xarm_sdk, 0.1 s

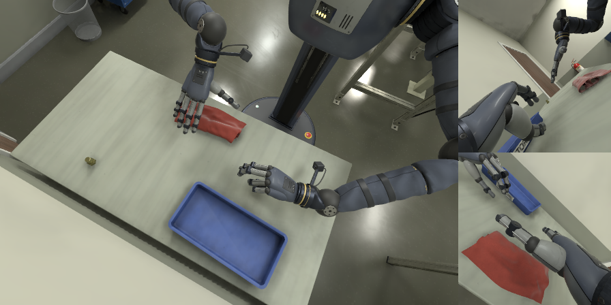R 467 -200 942, 5 1 -100, 98 20 5, 87, tips 117 47 53, 27 144 97, 4 153 102, -18 145 97, -40 123 85. L 577 28 932, 30 -77 -56, -5 57 -82, 44, tips 15 -17 124, 24 -76 125, 6 -76 125, -10 -40 66, -21 -39 59. Camera 756 48 1536, -33 -16 -93, -54 84 5
right.set_servo_cartesian([466.8, -199.9, 942.2, 177.1, 0.0, 101.7])
right.set_gripper_position(769)
right.move_thumb(116.9, 46.7, 53.5)
right.move_index(26.6, 143.6, 97.1)
right.move_middle(4.3, 153.3, 101.6)
right.move_ring(-17.9, 144.7, 97.0)
right.move_little(-39.6, 122.8, 85.3)
left.set_servo_cartesian([576.5, 27.7, 931.7, -124.4, 7.8, -164.2])
left.set_gripper_position(392)
left.move_thumb(15.3, -17.0, 124.2)
left.move_index(24.0, -76.5, 125.4)
left.move_middle(6.2, -76.1, 125.3)
left.move_ring(-9.5, -40.2, 65.7)
left.move_little(-21.5, -39.5, 59.5)

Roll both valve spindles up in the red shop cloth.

right.set_servo_cartesian([465.3, -199.4, 940.2, 176.3, -0.1, 101.7])
right.set_gripper_position(850)
right.move_thumb(122.8, 22.6, 43.0)
right.move_middle(4.2, 154.0, 100.9)
right.move_ring(-17.9, 145.3, 96.9)
right.move_little(-39.6, 123.0, 85.1)
left.set_gripper_position(390)
left.move_thumb(15.5, -17.1, 124.2)
left.move_middle(6.2, -76.3, 125.3)
left.move_little(-21.3, -39.5, 59.6)
